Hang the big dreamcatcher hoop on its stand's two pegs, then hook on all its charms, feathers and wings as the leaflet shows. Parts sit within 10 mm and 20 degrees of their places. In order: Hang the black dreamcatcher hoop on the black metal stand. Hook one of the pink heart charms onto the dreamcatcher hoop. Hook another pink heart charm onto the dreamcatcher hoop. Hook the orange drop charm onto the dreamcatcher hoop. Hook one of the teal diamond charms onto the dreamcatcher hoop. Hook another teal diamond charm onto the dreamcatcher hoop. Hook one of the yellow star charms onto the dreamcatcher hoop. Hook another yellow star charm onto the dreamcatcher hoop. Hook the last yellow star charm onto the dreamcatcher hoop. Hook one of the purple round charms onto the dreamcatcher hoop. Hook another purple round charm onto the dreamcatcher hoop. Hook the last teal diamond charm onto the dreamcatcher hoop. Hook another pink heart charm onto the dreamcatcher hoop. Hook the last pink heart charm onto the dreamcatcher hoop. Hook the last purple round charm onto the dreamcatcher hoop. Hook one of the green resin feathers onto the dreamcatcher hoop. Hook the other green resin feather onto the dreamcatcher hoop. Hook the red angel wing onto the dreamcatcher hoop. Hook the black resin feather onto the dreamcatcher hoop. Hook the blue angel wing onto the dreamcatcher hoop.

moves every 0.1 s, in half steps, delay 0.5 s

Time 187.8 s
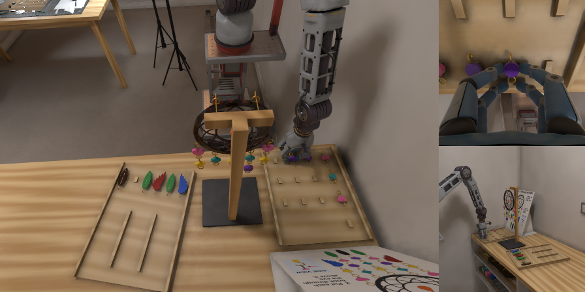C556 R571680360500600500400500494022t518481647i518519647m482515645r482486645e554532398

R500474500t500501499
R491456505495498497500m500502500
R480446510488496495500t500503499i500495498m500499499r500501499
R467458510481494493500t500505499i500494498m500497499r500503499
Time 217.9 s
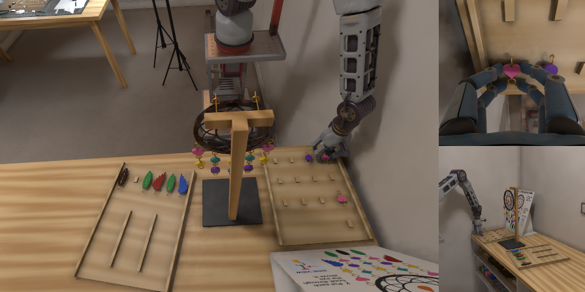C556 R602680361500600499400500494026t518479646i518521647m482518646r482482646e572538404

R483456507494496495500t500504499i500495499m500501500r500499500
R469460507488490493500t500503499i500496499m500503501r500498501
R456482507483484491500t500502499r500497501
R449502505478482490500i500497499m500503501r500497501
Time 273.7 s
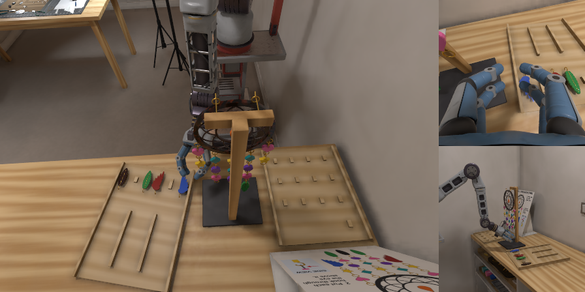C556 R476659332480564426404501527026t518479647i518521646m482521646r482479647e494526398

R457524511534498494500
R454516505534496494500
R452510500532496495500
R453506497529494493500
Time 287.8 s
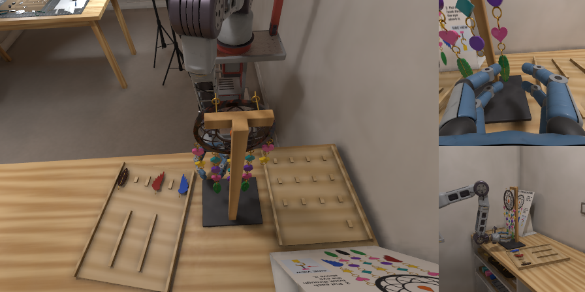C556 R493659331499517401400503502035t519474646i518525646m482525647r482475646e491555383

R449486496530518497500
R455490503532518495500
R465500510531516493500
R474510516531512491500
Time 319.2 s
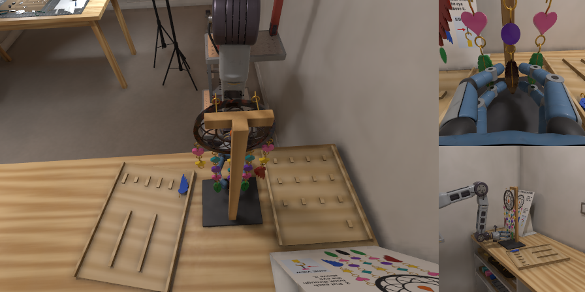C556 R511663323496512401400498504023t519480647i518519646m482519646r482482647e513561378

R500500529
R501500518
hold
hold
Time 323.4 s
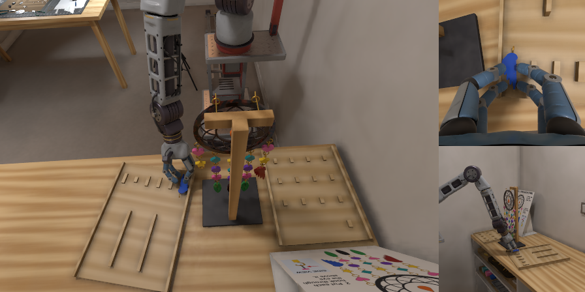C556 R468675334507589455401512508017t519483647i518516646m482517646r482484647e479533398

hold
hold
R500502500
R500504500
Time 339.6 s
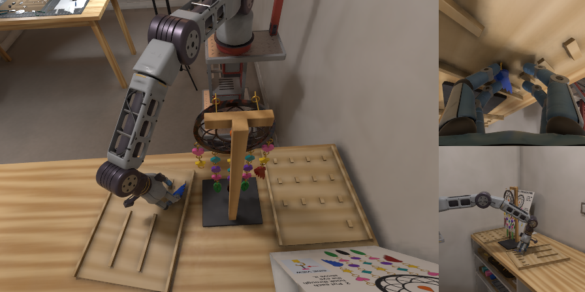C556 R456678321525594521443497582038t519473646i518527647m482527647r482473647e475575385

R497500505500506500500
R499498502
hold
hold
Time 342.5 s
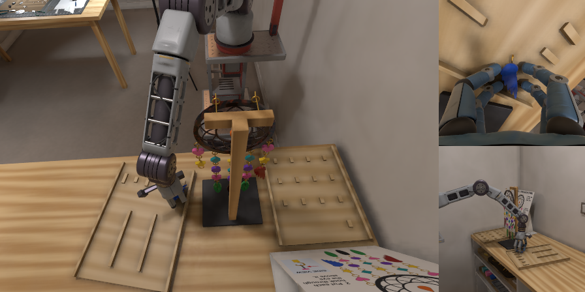C556 R461678321496599510450489586034t519475646i518525646m482525646r482475646e486556384

R499500502499494502500
R499500502499494502500
R496500501500494500500
R496500501500494500500
R496500501500494500500
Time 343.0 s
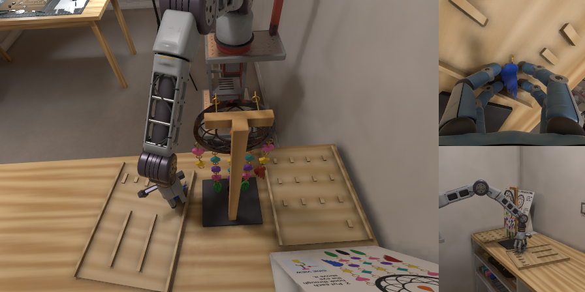C556 R461679321495599510449489585034t519475646i518525646m482525646r482475646e487556384

hold
hold
hold
R501500496500498500500
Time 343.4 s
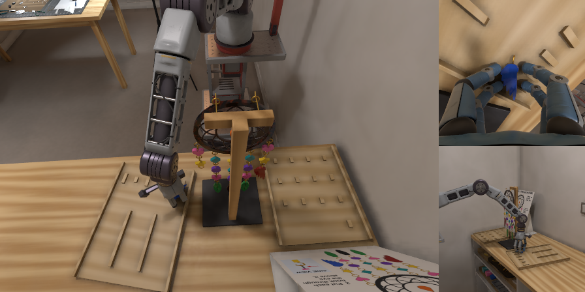C556 R461679322494599509446489583034t519475646i518525646m482525646r482475646e487555385

R503500495500496500500
hold
hold
hold
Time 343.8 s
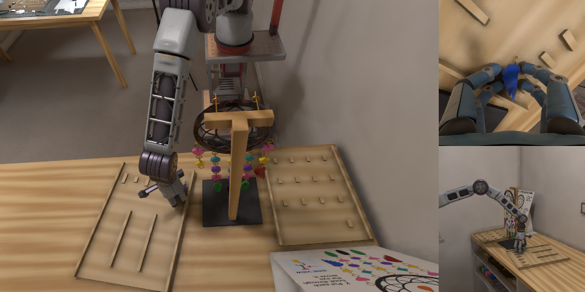C556 R460679322493599509444489582034t519475646i518525646m482525646r482475646e487555385

Rt500502500i500498500m500498500r500503500
Ri500497499m500497499r500504499
R500500500498502499500t500500501i500500501m500500501r500501500
R501500502497504497500t500500501i500500501m500500501r500501500
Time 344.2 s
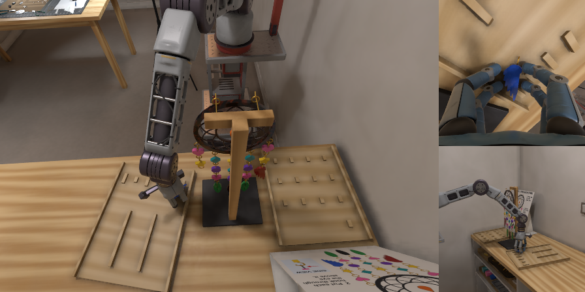C556 R461679321493599509442489581033t519476646i518524646m482524646r482476646e487555384

R501500502495504497500t500503499i500496499m500496499r500504499
R502502501495502497500t500502500i500499500m500499500r500500501
R502502501495502497500i500499500m500499500
R501502502497502497500
R501500502
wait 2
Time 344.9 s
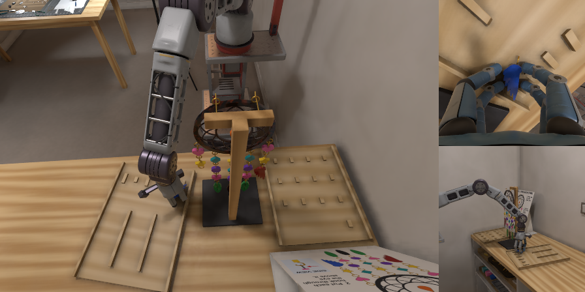C556 R461679321495600506444492582029t519477646i518523646m482522646r482478646e486554385

hold
R500500500499500498500t500498500i500501500m500501500r500499500
R498500499501500496500i500502500m500502500
R495500497503500495500
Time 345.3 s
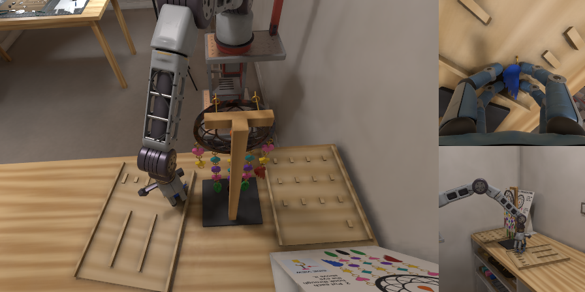C556 R461679321497600505445494583029t519478647i518523647m482523647r482477647e486553386

R493500498502500493500i500501500
R493498496502500491500
R493500496499500490500
R494502495499502490500
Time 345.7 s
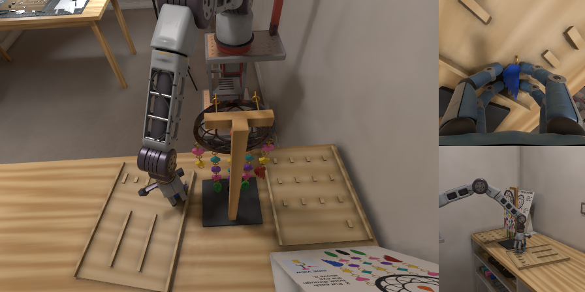C556 R461679321497600504445495583030t519477647i518523647m482523647r482477647e485553386

R497500497498502492500
R499500498498500494500
hold
R498502501499500498500
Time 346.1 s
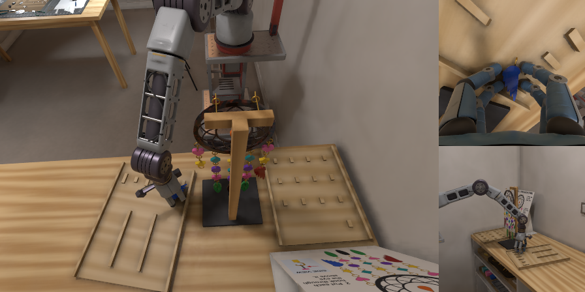C556 R460679321503600506444497583033t519476647i518525647m482525647r482476647e483556386

hold
hold
hold
R502500499499496504500
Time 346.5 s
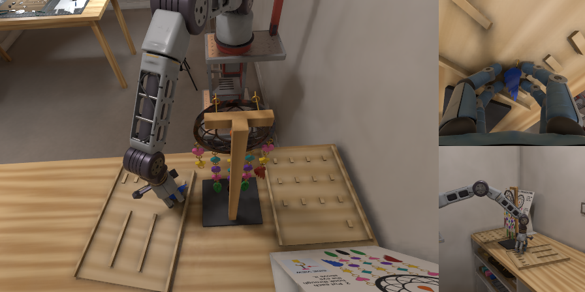C556 R460679320508600505445500583033t519476647i518525647m482525647r482476647e481557386

R504500501496492507500
R506500500496486507500
R504502501496484507500
R506502498496482507500
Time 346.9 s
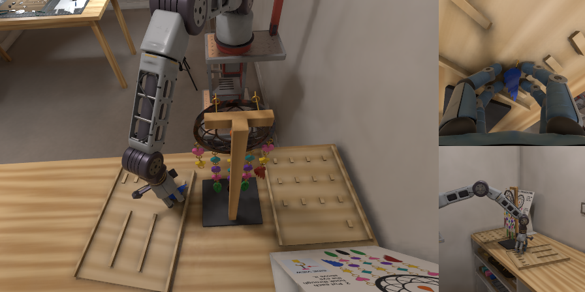C556 R460679320508600504445501583033t519476647i518525647m482525647r482476647e481557386

R504500499495484506500
R502500499497488503500
R500500500500492500500
hold
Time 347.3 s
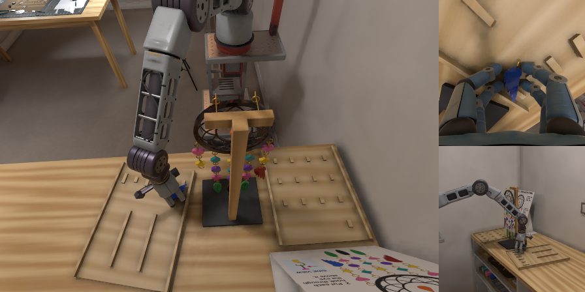C556 R460679320503600503438500578033t519476647i518525647m482525647r482476647e483555386

hold
hold
hold
R498498501508502491500
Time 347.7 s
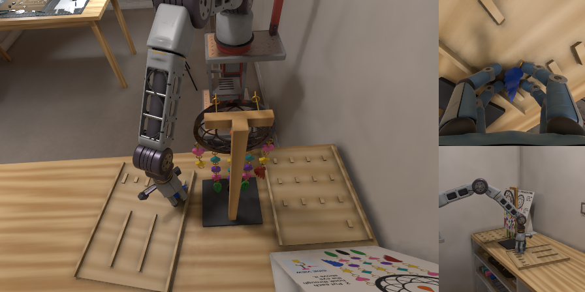C556 R461679320500600501431500572033t519476647i518525647m482525647r482476647e484553386

R494496500514506483500
R490494495519512480500
R489494493518514478500t500502500i500498500m500498500r500502500
R488496493518516478500t500503499i500497499m500497499r500504499
R487496498515516479500t500505499i500494499m500494499r500507498
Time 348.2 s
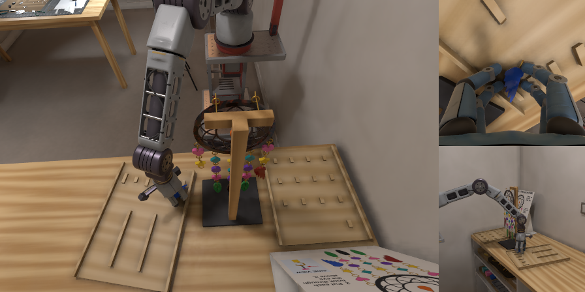C556 R461679320503600503431500572033t519476647i518525647m482525647r482476647e483555386

R487498498513516481500t500503500i500498500m500498500r500503500
R485498500513518481500t500504500i500496500m500496500r500504500
R486500502513518481500t500504501i500497501m500497501r500503501
R488500503508516485500t500504500i500496500m500496500r500504500
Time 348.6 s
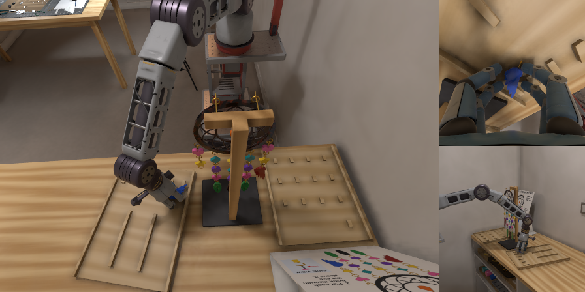C556 R459678319518597515438500579030t519477647i518523647m482523647r482477647e478567385

R489502505505514488500t500501500i500499500m500499500r500501500
R495500504504508493500t500504498i500494498m500494498r500506498
R496502501503504495500t500501500i500499500m500499500r500501500
Rt500501500i500499500m500499500r500501500
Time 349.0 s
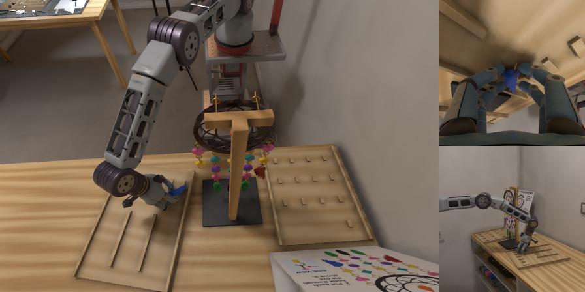C556 R457677319533592520448500586021t519482647i518519646m482519646r482482647e473581385

Rt500502499i500497499m500497499r500503499
Rt500503499r500504499
Rt500499501i500500501m500500501r500499501
Rt500498501r500497501
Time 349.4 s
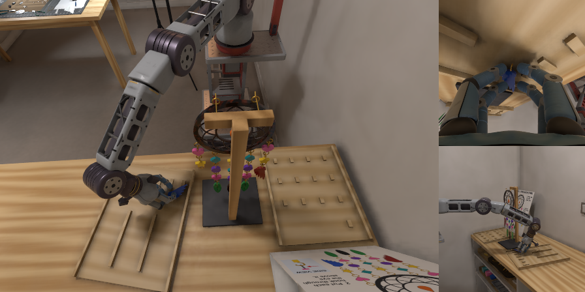C556 R456677320540589521454500589013t519486646i518515646m482515646r482487646e470587386

R502502499t500498501
hold
R502502499
R502502499
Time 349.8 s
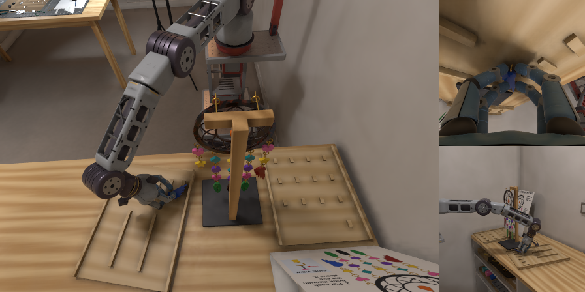C556 R455677320540589521454500589010t519487646i518513645m482513645r482488646e470587386

hold
R501502502
R500500500
hold
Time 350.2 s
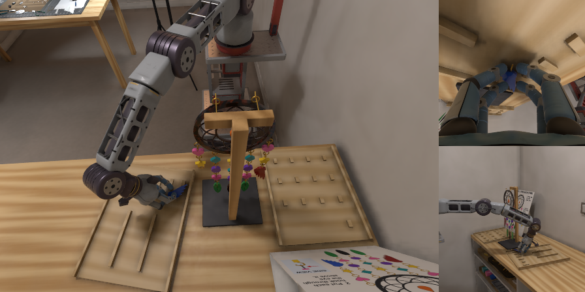C556 R456678320540589521454500589014t519485647i518515647m482515647r482485646e470587386

hold
hold
hold
hold
Rt500503500i500496500m500496500r500503500
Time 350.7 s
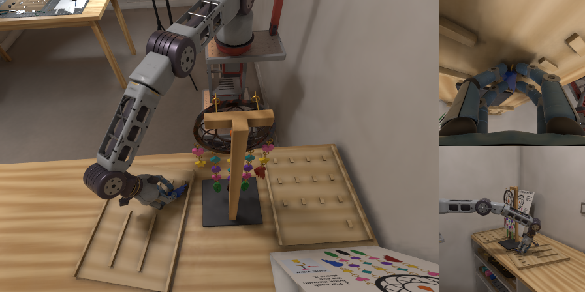C556 R456678320540589521454500589014t519485647i518515647m482515647r482485646e470587386

Rt500505500i500495500m500494500r500505500
Rt500505500i500494500
Rt500505500i500494500m500494500r500505500
Rt500505500i500494500m500494500r500505500
Rt500505500i500494500m500494500r500505500
Rt500501500i500498499m500498499r500503500
Rt500503498i500493497m500495497r500504498
Ri500493496
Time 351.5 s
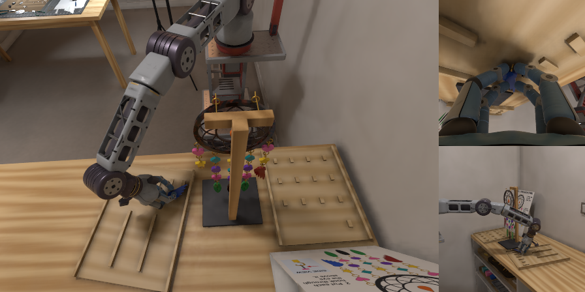C556 R456678320540589521454500589005t519490647i518510647m482510647r482489647e470587386

Rt500505498i500492497m500493497r500506497
Rm500494498
hold
R500498500
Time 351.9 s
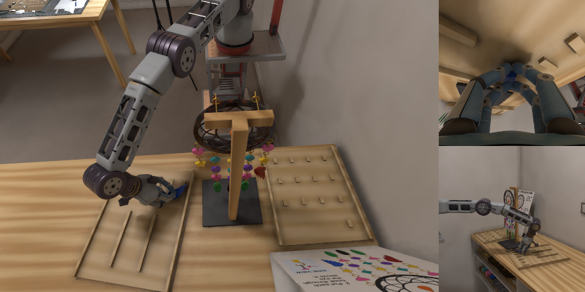C556 R456677320540589521454500589000t519492647i518508648m482507647r482493647e470587386

R500496500
R500494500
R500492500
R500492500
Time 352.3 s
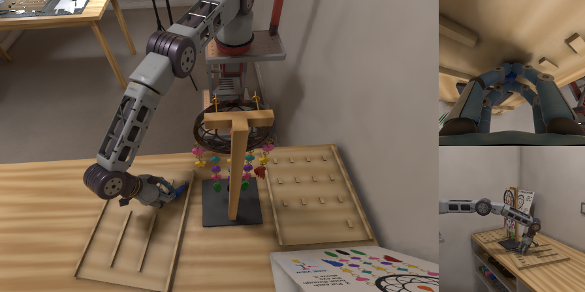C556 R456678320540589521454500589000t519493647i518507647m482506646r482493646e470587386

R500492500
R500492500
R500492500
hold
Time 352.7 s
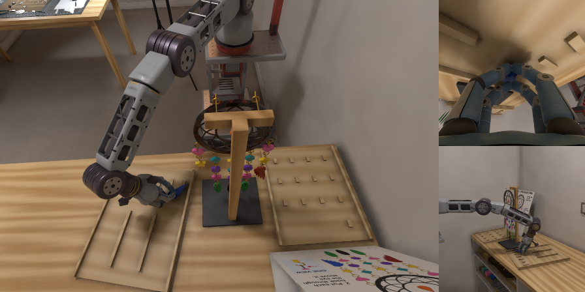C556 R456676320540589521454500589000t519493647i518507647m482505647r482493646e470586386

hold
hold
R499498502500504500500
R497498505500506500500
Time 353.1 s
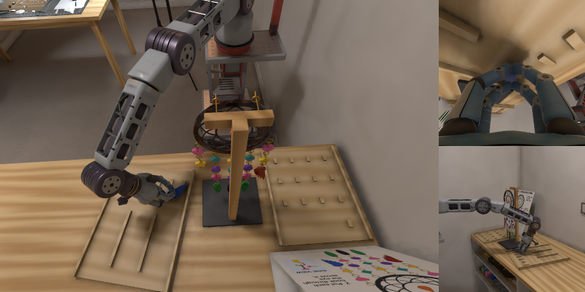C556 R456675320540589521454500589000t519493647i518507647m482505647r482493646e470585386

R496496507500508500500
R495496510500510500500
R493496512500514500500
R492496515500516500500
R492500517500518500500
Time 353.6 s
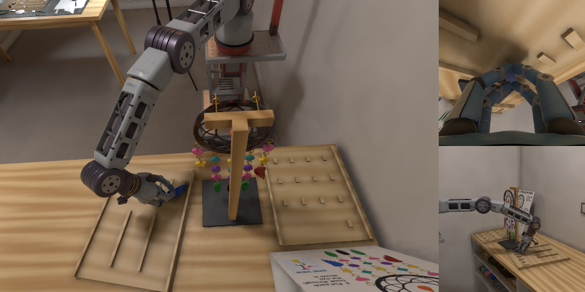C556 R456674320541589520456500590000t519493647i518507647m482505647r482493646e470583386

R492498517500518500500
R492500517500518500500
R492500517500516500500
R494502516500516500500
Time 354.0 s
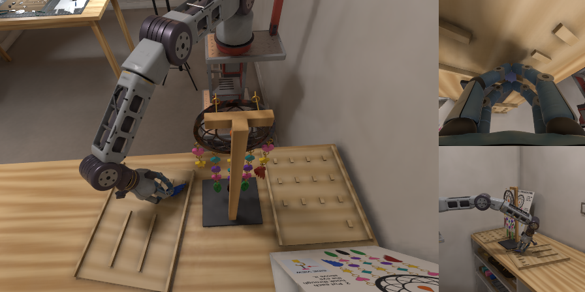C556 R454674323542589516465500594000t519493647i518507647m482505647r482493646e468576388

R496504514500514500500
R495504512500512500500
R494504508500508500500
R498506507
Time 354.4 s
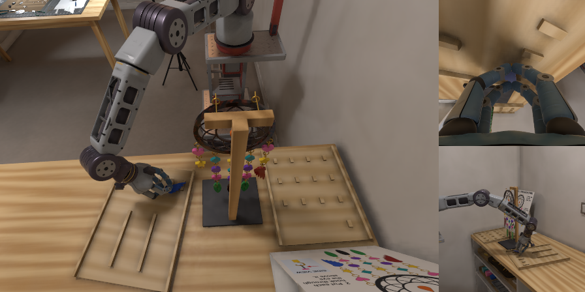C556 R453674326544589510477500597000t519493647i518507647m482505647r482493646e466569390

R499506502500502500500
hold
hold
hold
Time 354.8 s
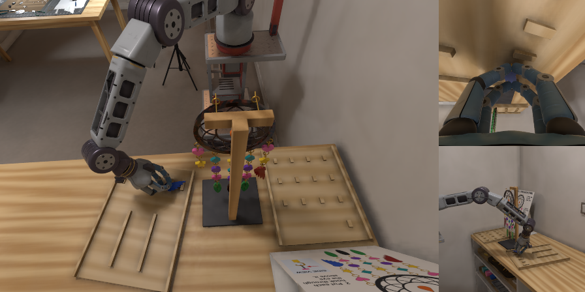C556 R452675329545589507485500599000t519493647i518507647m482505647r482493646e464566392

R500502500
R500504500
R500504500
R500504500
hold
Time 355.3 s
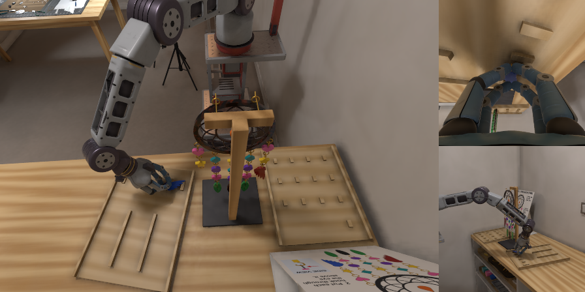C556 R452675329545589506486500599000t519493647i518507647m482505647r482493646e464566392

hold
hold
Ri500495498m500496498r500504498
Rt500501500i500498500m500499500r500501500
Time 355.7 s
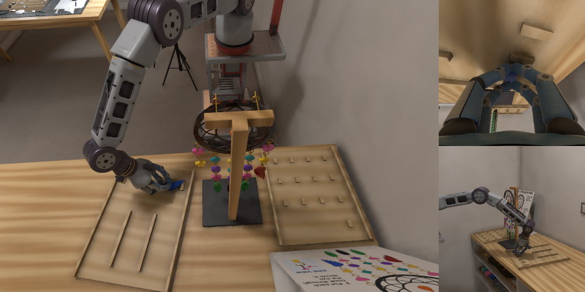C556 R452676329545589506486500599000t519493647i518507647m482505647r482493646e464566392

Rt500499500i500501500m500501500r500499500
hold
Rt500499500m500501500r500499500
Rt500499500i500501500m500501500r500499500
Rt500497500i500503500m500503500r500497500
Rt500495500i500506500m500506500r500495500
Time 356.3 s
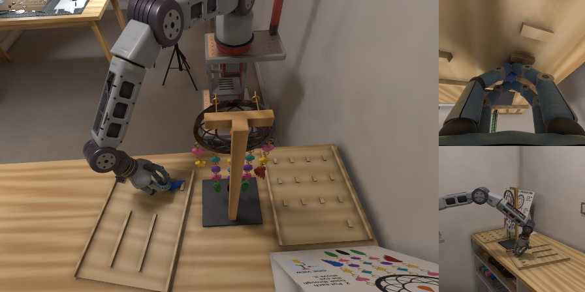C556 R452676329545589506486500599000t519493647i518508648m482506647r482493647e464567392

Rr500496500
Ri500503500
Rm500502500
hold
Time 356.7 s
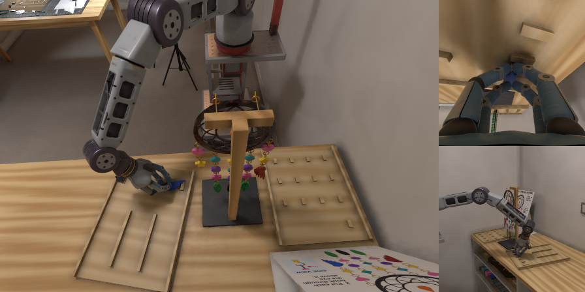C556 R452676329545589506486500599002t519491647i518509647m482507647r482491647e464567392

Ri500500499m500501500r500499500
R501498502501500502500t500499500i500501499m500502500r500498500
R502494501500500506500m500501500r500499500
R504490501499500511500t500496500i500504500m500504500r500496500
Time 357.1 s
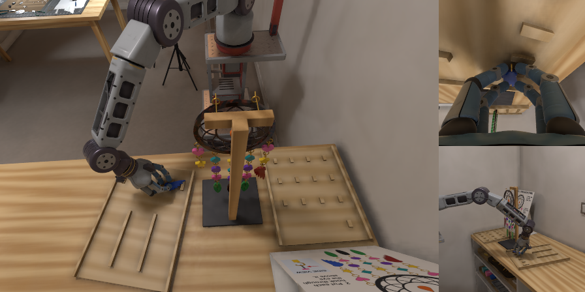C556 R452676329545589506486500599011t519486647i518514647m482513647r482487647e464567392

R508490500499500517500t500499500i500501500m500501500r500499500
R515492500497500524500t500496500i500504500m500504500r500496500
R521498500495500531500t500499500i500501500m500501500r500499500
R521502500495498533500t500496500i500504500m500504500r500496500
R521506500496498535500t500494500i500507500m500507500r500493500
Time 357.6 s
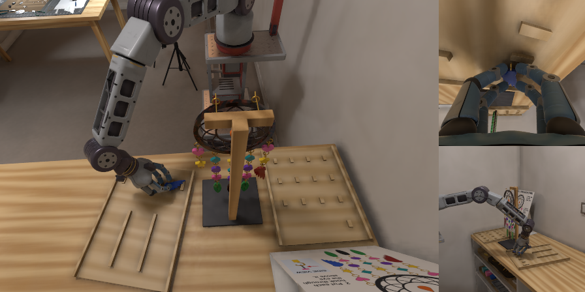C556 R452675329541591506486500599014t519485647i518515646m482515647r482485647e465563392

R518508499495498533500t500492500i500508500m500509500r500491500
R516508499496498530500
R508508500498498521500
R506506500498500513500r500499500
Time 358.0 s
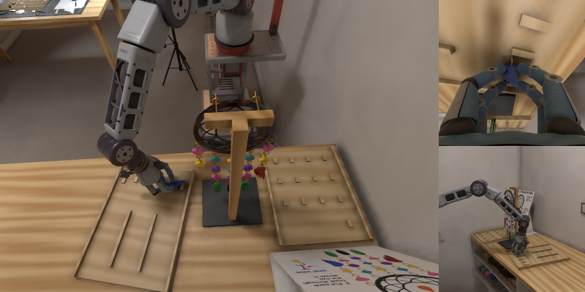C556 R455675329523597503486500599020t519482647i518518646m482517647r482483647e473552391

Ri500501500
R502502499499500502500
hold
R500500500
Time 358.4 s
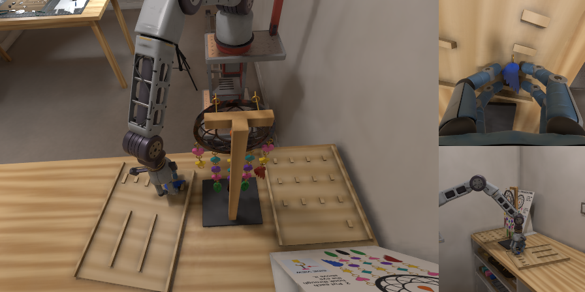C556 R458677329503600501485500599035t519474647i518525647m482526647r482474647e481547390

hold
R499502502500498500500
R499506502500496500500
R501508502
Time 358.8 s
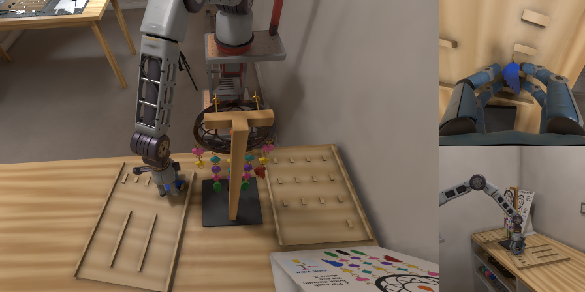C556 R458677329500600500485500599036t519474647i518526647m482526647r482474647e482546390

R500508500500498500500
R500506500
R500506500
hold
hold
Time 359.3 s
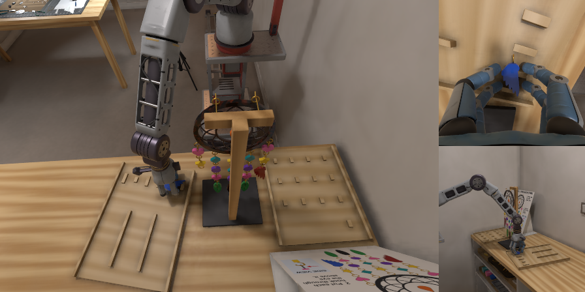C556 R457678329500600500483500599036t519474647i518526647m482526647r482474647e481546390

hold
Rt500503500i500498500m500497500r500502500
Rt500506500i500495500m500494500r500505500
R500498500t500506500r500505500
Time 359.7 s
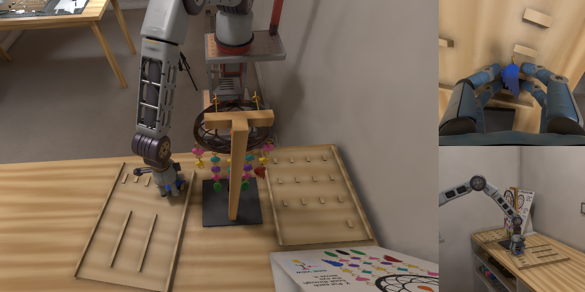C556 R458679329500600500483500598036t519474647i518526647m482526647r482474647e481547389

Rt500505500i500495500m500495500r500505500
Rt500503499i500497499m500496499r500504499
Rt500506498i500493498m500492498r500508498
hold
Ri500493498m500492497r500507498
hold
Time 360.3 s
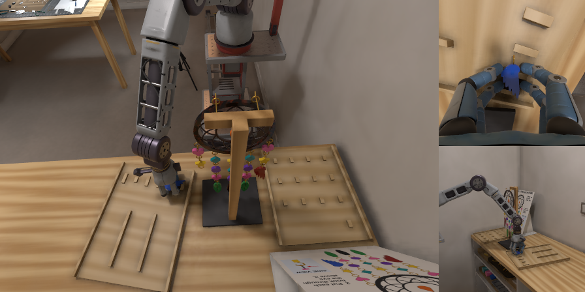C556 R458679329500600500483500598026t519480647i518522647m482522647r482478647e481547390

Rr500507497
Rr500508497
hold
R500496500
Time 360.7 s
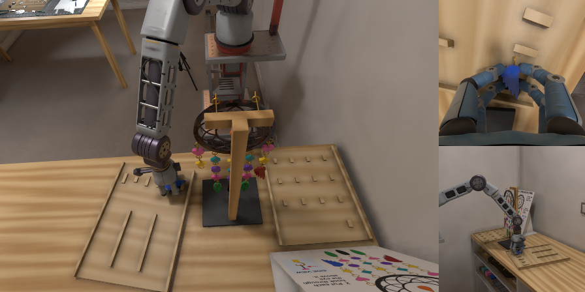C556 R458679329500600500483500598022t519482646i518520646m482520647r482480647e481547390

R500490500
R500482500
R500472500
R503450503498496501500
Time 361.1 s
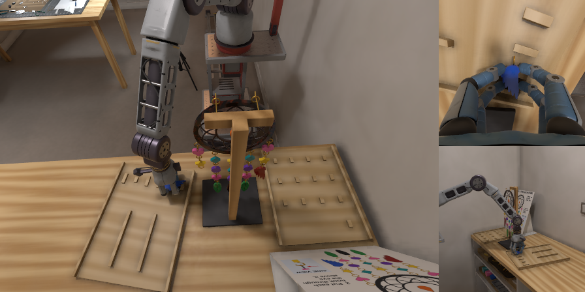C556 R458679329500600500483500598021t519483646i518520646m482519646r482479646e481547390

R504434507495490504500
R509442510489482505500
R511462509487474506500i500494498
R513478509486470508500
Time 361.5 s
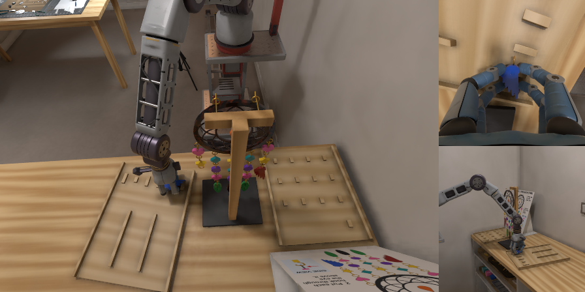C556 R458676329500600500483500598021t519483646i518520646m482519646r482479646e482545391

R513488509486470510500
R514494511486470510500r500508498
R511494509486470510500
R511494509486470510500
